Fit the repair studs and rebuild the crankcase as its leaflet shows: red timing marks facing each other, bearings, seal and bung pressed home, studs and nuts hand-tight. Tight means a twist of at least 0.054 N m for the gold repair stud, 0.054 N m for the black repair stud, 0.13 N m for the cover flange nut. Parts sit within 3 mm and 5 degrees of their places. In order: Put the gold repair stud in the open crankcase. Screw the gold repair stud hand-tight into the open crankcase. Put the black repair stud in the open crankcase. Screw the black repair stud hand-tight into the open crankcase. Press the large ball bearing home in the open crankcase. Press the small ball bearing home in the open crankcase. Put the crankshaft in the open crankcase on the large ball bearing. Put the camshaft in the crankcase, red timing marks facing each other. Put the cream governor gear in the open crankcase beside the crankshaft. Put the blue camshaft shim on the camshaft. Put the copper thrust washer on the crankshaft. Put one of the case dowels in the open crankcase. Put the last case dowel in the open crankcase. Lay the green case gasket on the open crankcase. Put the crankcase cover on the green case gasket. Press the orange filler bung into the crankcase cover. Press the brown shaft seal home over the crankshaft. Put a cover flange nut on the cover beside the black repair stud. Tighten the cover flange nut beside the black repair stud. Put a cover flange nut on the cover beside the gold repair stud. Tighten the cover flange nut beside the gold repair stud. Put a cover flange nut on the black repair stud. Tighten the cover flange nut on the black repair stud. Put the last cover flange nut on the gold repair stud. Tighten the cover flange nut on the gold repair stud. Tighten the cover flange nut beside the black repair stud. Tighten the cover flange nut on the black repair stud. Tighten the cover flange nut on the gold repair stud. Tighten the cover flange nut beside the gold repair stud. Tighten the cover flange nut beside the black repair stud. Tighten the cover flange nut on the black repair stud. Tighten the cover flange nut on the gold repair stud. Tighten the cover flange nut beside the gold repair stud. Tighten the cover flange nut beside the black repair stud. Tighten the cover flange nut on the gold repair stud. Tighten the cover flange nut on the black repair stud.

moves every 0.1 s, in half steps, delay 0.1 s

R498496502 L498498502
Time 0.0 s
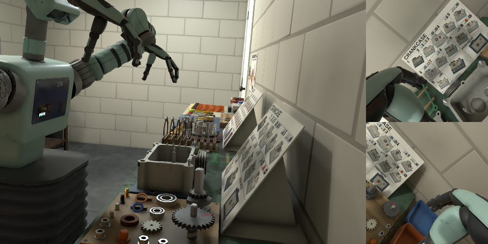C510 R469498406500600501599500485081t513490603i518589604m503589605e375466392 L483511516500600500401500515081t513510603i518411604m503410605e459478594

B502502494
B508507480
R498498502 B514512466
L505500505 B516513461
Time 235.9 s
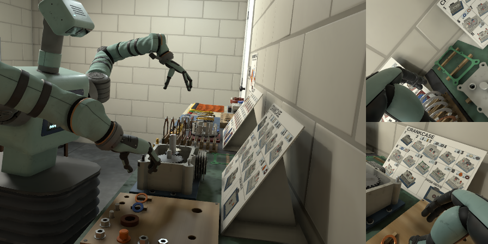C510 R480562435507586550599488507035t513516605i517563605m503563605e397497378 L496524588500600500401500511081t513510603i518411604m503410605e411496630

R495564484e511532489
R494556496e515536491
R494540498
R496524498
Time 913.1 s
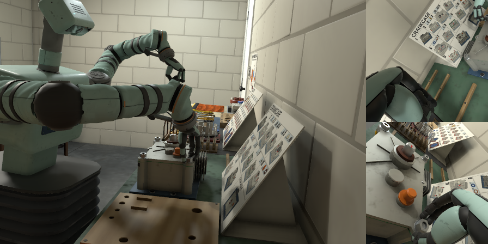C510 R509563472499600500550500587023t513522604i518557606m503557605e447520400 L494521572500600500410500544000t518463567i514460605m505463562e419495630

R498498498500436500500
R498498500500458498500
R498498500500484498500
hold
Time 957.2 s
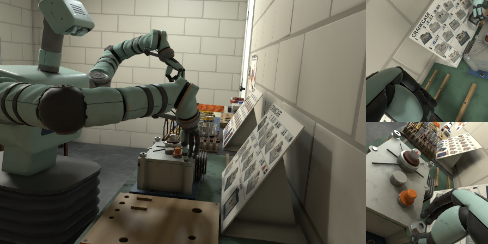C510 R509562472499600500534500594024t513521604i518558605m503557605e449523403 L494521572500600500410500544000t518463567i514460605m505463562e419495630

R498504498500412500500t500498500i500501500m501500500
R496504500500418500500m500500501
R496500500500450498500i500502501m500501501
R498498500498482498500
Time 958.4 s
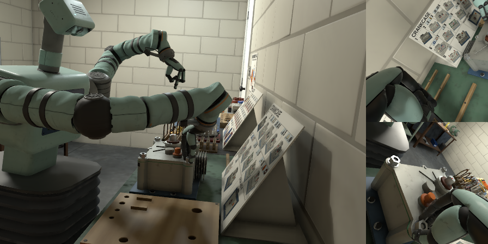C510 R510563472499600500463500593014t513525605i518552606m503552606e458528418 L494521573500600500410500544000t518463567i514460605m505463562e419495630

R498498498500510500500t501517494i499489496m500494497
R498500496500548500500t503530485i499480490m501488494
R498498496500588498500t505535481i499476488m501485493
R496498496500608498500t506535480i499474487m501485493
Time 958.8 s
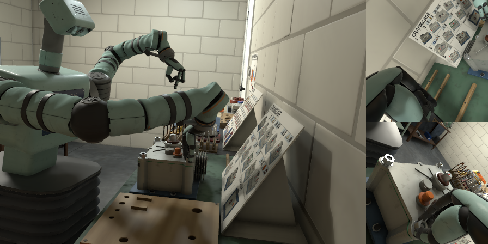C510 R510563472499600499479501598007t512530604i517549605m503550605e456529414 L495521573500600500410500545000t518463567i514460605m505463562e419495630

R496498496502604500500i499476487
R496498496502564500500t509531483i499478489m500486493
Rt510523489i498483492m499490496
R496498498500504500500t511517493i498486494m499492497
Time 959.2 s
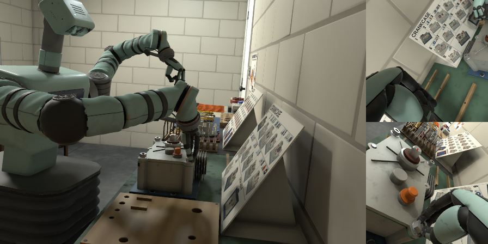C510 R510563472499600500545500589000t505536602i519546604m505547605e448527401 L494521572500600500410500544000t518463567i514460605m505463562e419495630

Rt511514495i498489495m499494497
Rt511510497i497491496m500496498
Rt508507498i497494497m500498499
R496498498t503503499i500497499m501499499
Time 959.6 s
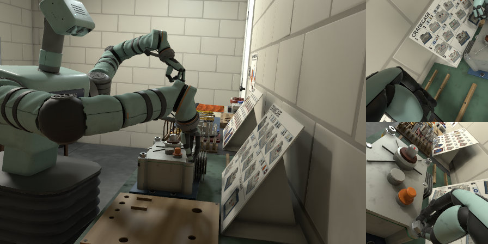C510 R510563472499600501547500589000t504534602i520547605m503547605e448526401 L494521572500600500410500544000t518463567i514460605m505463562e419495630

R496496498t500501500i501498500m501500500
Rt501500500i501499500m500501500
Rt501499500i500500499m500501500
Rt502499500i500500499m500502500
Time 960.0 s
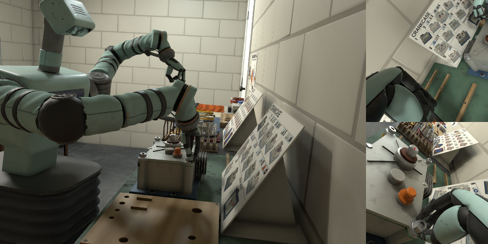C510 R510563472499600501546500589004t503532603i521549606m503548605e448526401 L495521572500600500410500544000t518463567i514460605m505463562e419495630

R496496500t503495500i500503499m500506500
Rt507489501i498508499m501510500
Rt510488501i498509499m501511499
Rt511489501i497506500m501506500
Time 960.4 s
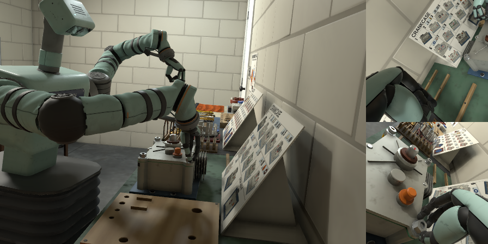C510 R510563472499600500546500589013t505527603i521553605m503554605e448526401 L494521572500600500410500544000t518463567i514460605m505463562e419495630

Rt506496501i498502501m500501500
R498494498t501500501
R498490498
R498490498t498502500
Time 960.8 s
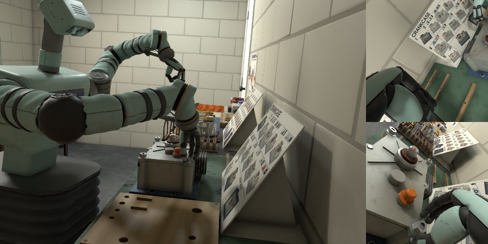C510 R510562472499600500546500589028t514518604i518559605m504559605e448526401 L494521572500600500410500544000t518463567i514460605m505463562e419495630

hold
hold
R498500498500472500500t500501500i499499500
R500502498500442500500t500503499i499497499
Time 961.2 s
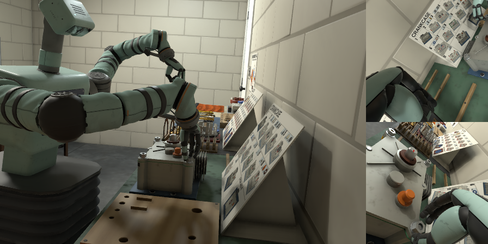C510 R510561472499600500546500589026t512520604i518558606m504558605e448525401 L494521572500600500410500544000t518463567i514460605m505463562e419495630

R500504500500434500500t501509498i499493498m500498499
R498506500500438498500t500502500i500498500m500499500
R496502500500462498500t501506499i500496499m500498500
R496498500500488500500t500496501i500504501m500500501
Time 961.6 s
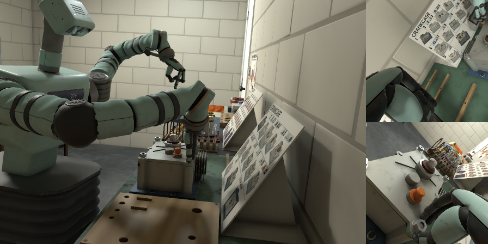C510 R510563472499600500502500600018t513525603i517554604m504557604e453530409 L495521572500600500410500544000t518463567i514460605m505463562e419495630

R496496498500498500500i500503501
Rt500495501
R496498498500494500500t500498501
R494498496498460500500
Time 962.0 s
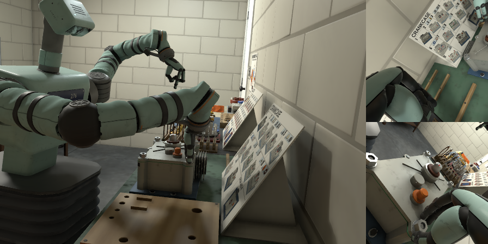C510 R510563472499600500496500600023t513522604i517557606m504557605e454530410 L494521572500600500410500544000t518463567i514460605m505463562e419495630

R492496495498430500500t500501500
R494496496500448500500
R496496498500480500500
R496496498
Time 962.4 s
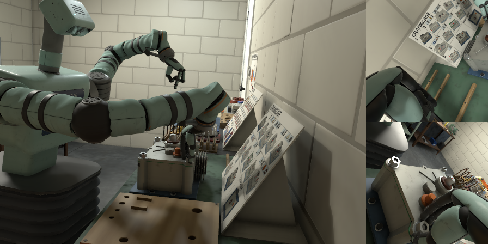C510 R509563472499600500462500592023t513521605i517557606m504557605e457529417 L495521573500600500410500544000t518463567i514460605m505463562e419495630

hold
hold
hold
Rt501513500m500487499
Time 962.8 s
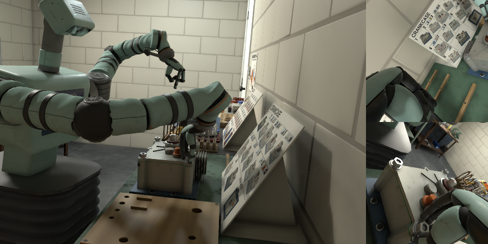C510 R509563472499600499460500592023t513522605i517557606m504557605e458529418 L494521572500600500410500544000t518463567i514460605m505463562e419495630

hold
Rt501511499
Rt501511498m501487496
Rt501513496m501483493
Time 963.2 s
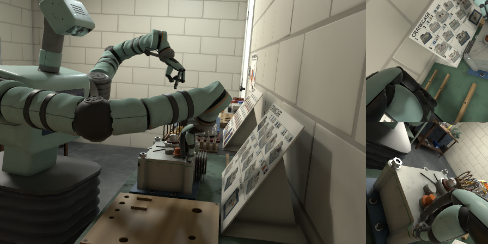C510 R509563472499600499460500592012t514529605i517557606m503551607e458529418 L494521573500600500410500544000t518463567i514460605m505463562e419495630

Rt501516495
Rt501520492
Rt500521492m501484492
Rt500522491
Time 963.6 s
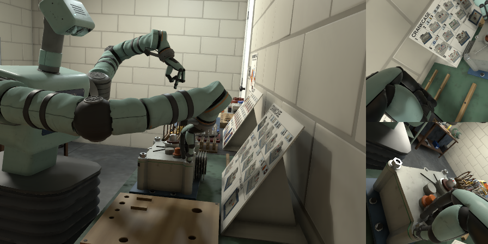C510 R509563472499600500460500591012t513530606i517557606m503551608e458529418 L494521572500600500410500544000t518463567i514460605m505463562e419495630

hold
hold
R496500498500508500500
R496500498500514500500
R496500500500516500500
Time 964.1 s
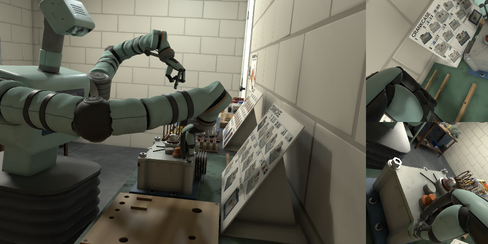C510 R509563472499600500462500592011t512531605i517557606m503551608e457529417 L494521572500600500410500544000t518463567i514460605m505463562e419495630

R496500500500516500500
hold
hold
R496500502498510500500
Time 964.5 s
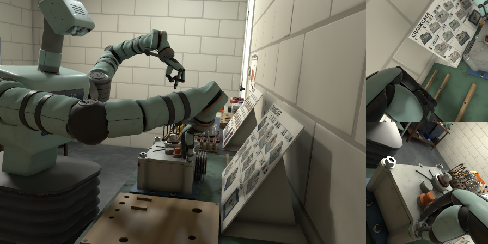C510 R509563472499600500471499596010t511531605i517557606m504551608e456530415 L494521572500600500410500544000t518463567i514460605m505463562e419495630

R494500502498516500500
R494500500500518500500e493496484
R494500500500518500500
hold
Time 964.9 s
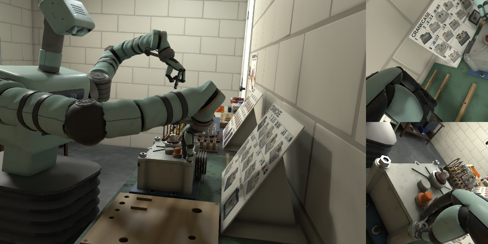C510 R509563472499600500480500598012t510530605i517557606m504552608e455529412 L495521572500600500410500544000t518463567i514460605m505463562e419495630

R494500500500504500500
hold
hold
R494500502498508500500
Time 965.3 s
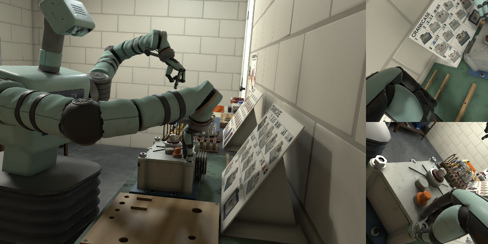C510 R509563472499600500485500599013t509529605i517557606m504552608e454529411 L495521572500600500410500544000t518463567i514460605m505463562e419495630

R494500502498516500500
R496500502500518500500
R496500500500516500500
R496500500500510500500
